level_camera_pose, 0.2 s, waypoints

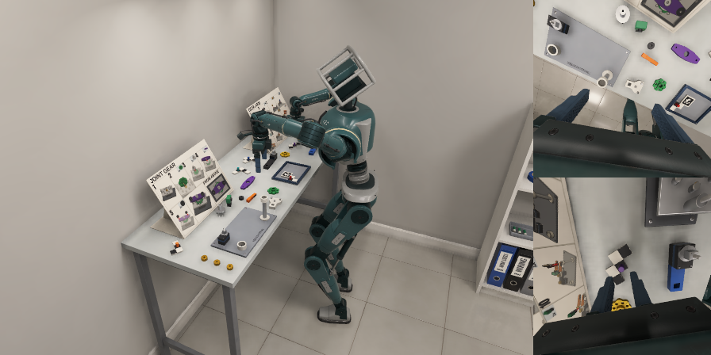R 147 1018 2142, -1 100 0, 96 1 -27, 29. L -44 831 1474, 0 100 0, 21 0 98, 110. Base. Camera 1096, -1 52 85, 100 3 0
R537754785499600500596501473029 L489708618500600500521500598110 B500500500

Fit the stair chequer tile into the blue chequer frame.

R537760786500600500596500473029
